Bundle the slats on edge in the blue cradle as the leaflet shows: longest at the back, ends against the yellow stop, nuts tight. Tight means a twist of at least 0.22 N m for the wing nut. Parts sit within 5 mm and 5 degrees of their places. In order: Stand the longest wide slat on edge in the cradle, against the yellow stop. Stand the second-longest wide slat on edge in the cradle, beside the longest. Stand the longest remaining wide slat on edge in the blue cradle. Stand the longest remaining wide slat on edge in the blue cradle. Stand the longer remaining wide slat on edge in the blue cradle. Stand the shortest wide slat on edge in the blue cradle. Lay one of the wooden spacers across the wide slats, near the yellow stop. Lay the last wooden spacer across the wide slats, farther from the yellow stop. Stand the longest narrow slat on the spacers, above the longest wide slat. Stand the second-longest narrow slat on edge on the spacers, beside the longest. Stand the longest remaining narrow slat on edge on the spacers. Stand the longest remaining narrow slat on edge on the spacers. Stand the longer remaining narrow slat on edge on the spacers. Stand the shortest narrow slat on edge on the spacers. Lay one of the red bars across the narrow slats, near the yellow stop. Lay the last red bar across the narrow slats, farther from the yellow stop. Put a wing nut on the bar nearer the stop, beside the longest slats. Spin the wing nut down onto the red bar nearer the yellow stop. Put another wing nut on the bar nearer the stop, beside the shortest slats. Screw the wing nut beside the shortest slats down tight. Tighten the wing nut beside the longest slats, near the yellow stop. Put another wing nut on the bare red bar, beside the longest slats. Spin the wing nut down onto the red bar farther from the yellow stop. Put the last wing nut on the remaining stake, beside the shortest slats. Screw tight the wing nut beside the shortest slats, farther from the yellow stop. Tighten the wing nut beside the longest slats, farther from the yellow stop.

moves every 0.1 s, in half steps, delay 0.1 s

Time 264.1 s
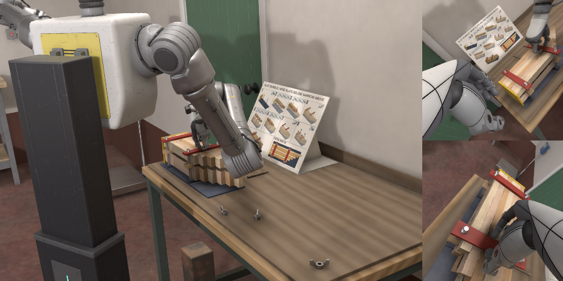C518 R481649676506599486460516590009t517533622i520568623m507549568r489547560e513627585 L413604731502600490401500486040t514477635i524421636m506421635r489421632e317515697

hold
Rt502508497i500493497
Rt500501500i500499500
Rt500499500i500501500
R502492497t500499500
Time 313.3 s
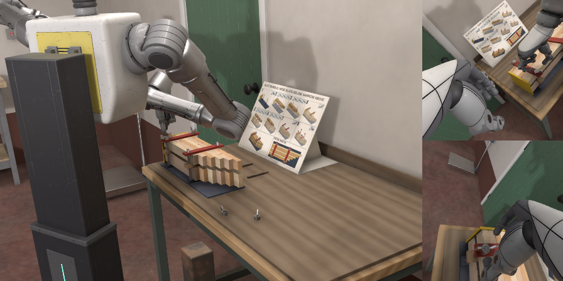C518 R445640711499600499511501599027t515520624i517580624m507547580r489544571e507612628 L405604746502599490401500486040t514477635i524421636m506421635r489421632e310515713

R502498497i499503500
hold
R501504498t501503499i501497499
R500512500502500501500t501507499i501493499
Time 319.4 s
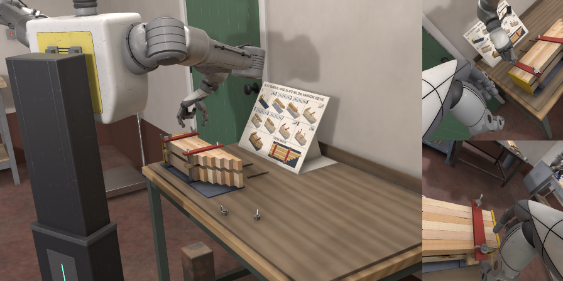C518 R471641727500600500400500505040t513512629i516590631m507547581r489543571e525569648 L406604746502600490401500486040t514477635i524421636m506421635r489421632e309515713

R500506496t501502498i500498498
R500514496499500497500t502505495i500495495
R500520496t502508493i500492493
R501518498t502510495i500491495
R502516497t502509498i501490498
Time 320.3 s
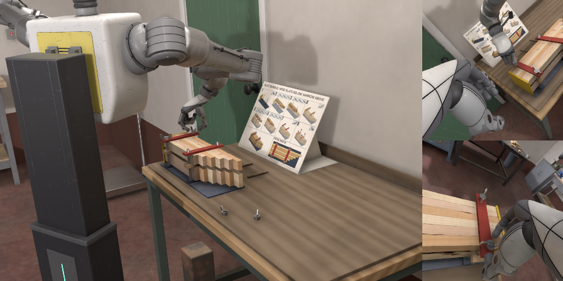C518 R472647727501600500400501505018t516526622i518573624m507547581r489543571e522573649 L406604746502600490401500486040t514477635i524421636m506421635r489421632e310515713

R499500497502532501500t501504500
R500498496502548501500t500501500
R502498497502560501500t500505499i500494498m500500498r500500499
R503500495500566500500t500501500i499500500m499500500r499500500e535492470
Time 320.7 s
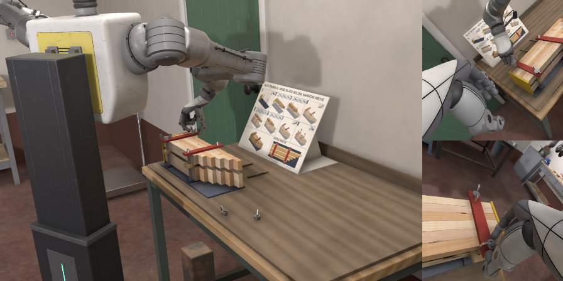C518 R472647727501600499405501531013t516529622i518570624m507547580r489543571e529573643 L406604746502599490401500486040t514477635i524421636m506421635r489421632e309515713

R500498496503566499500t500504499i500497499r499500500
R500498496503566499500t500500501i500502501m500500501r500500501e521522466
R499498497503566502500
R499498497503568502500i499502500
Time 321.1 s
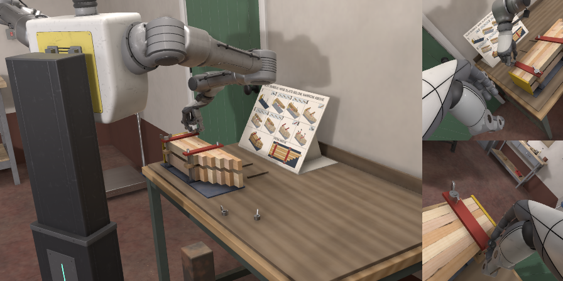C518 R472647726501600499430502571010t516531622i519569624m507547580r489543571e534577636 L406604746502599490401500486040t514477635i524421636m506421635r489421632e310515713

R502498497502566501500t500501500i499502500
R500500496503556499500
R501500498503544499500
R501498498501526498500t500502499
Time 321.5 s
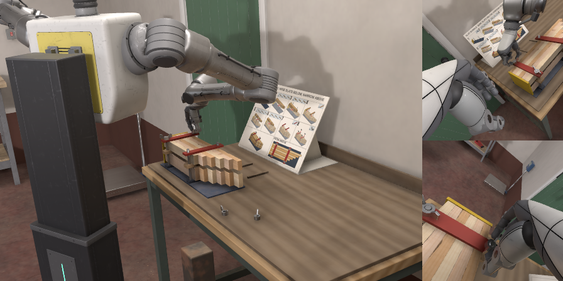C518 R472647726500600500465500594012t516531623i518570624m507547580r489543572e531589630 L406604746502599490401500486040t514477635i524421636m506421635r489421632e310515713

hold
hold
R501498498502502501500i499500501
Ri498500501
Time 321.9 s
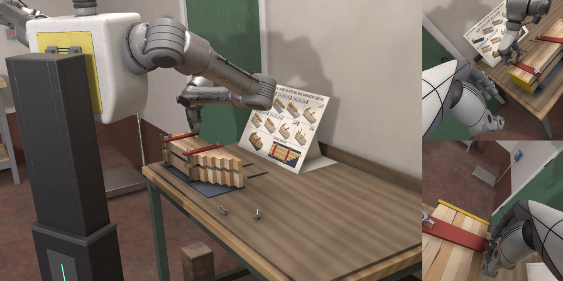C518 R472647726501600500472500596012t516530623i518570623m507547580r489543572e530590630 L406604746502599490401500486040t514477635i524421636m506421635r489421632e310515713

R501498498500516500500t500503499
R500500496500542500500t501504499
R502500497500548500500i499501500
hold
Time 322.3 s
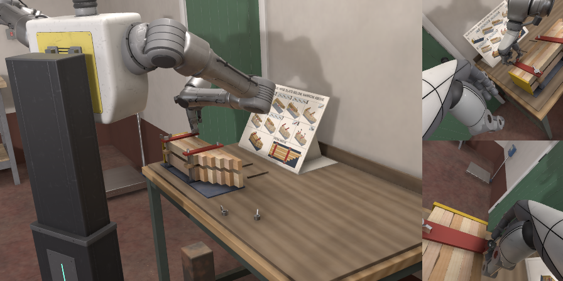C518 R472647726500600500489500599012t516530622i518570624m507547580r489543572e526596628 L406604746502599490401500486040t514477635i524421636m506421635r489421632e310515713

Rt501505499
hold
R501498498500504500500
Ri499500500
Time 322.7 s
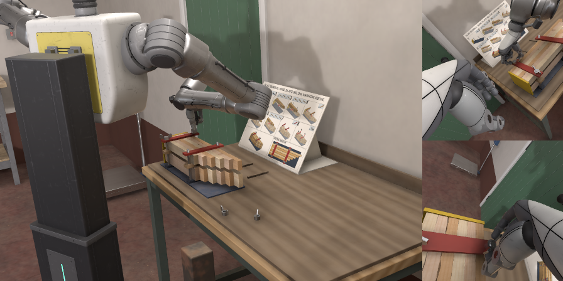C518 R472647726500600500496500600012t516530623i518570624m507547580r489543572e526597629 L406604746502600490401500486040t514477635i524421636m506421635r489421632e310515713

hold
R501500498500512500500t501506498
R501500498500534500500
R500498496500538500500
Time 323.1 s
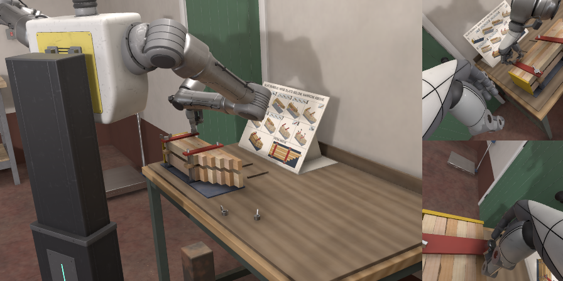C518 R472647726500600500506500600012t516530622i518570624m507547580r489543572e523599629 L406604746502600490401500486040t514477635i524421636m506421635r489421632e310515713

R499498497501524498500t501507498
hold
hold
R501498498500530500500
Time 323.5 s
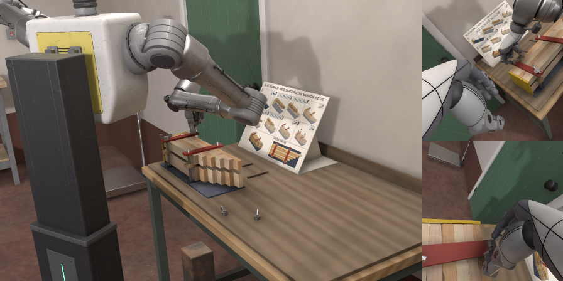C518 R472647726501600500515500599012t516531622i518571624m507547580r489543572e521601629 L406604746502600490401500486040t514477635i524421636m506421635r489421632e310515713

R501498498500552500500e454522516
R499498497500542500500t501508498i498499499
hold
Ri498499500
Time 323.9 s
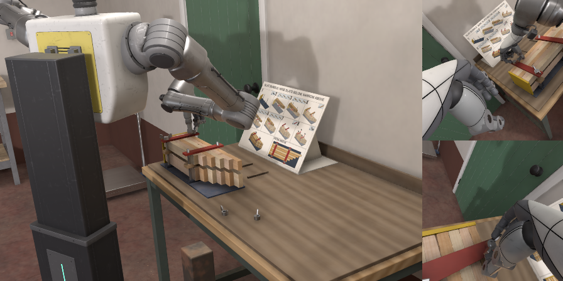C518 R472647726500600500537500593012t516530622i518571623m507547580r489543572e515604630 L406604746502599490401500486040t514477635i524421636m506421635r489421632e310515713

Rt501506499i499499500
Rt501507498i500497499r500500499
R501498498500492500500t500503499i499499499
R501496498500478500500t499497500i499504500
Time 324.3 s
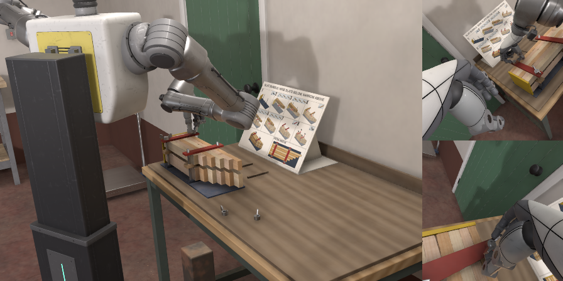C518 R472647726500600500535500594012t516530622i518570623m507547580r489543571e516604630 L406604746502600490401500486040t514477635i524421636m506421635r489421632e310515713

R501494498500474500500t499493500i499508500
R501488498500478500500t499492500i499509500r500500501
R500478496500488500500i499505500
R500462496
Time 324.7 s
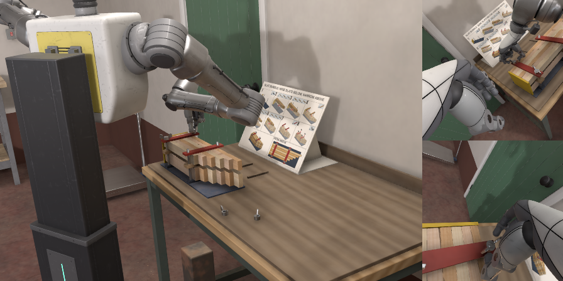C518 R472645726501600500520500598023t515523622i517579623m507547580r489543571e520601630 L406604746502599490401500486040t514477635i524421636m506421635r489421632e310515713

R499444497e514474516
R499434497e514468518
R501442498
R502458497
